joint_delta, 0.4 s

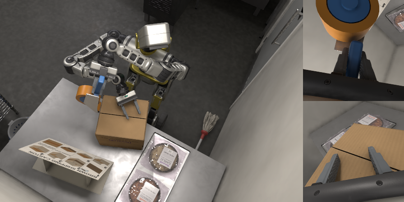R joints 90 25 -80 124 -133 55 56, 408 104 235, 51 73 -45, 82 -57 0, 60. L joints 137 -7 -75 46 -108 102 -104, 504 -23 544, 78 10 -62, -33 90 -28, 22. Torso joints 409. Base. Camera 904 363 1562, -42 -14 -90, -45 89 7

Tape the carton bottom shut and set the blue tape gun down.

R487492494503469521524499 L487502500525500491516490 B500500500
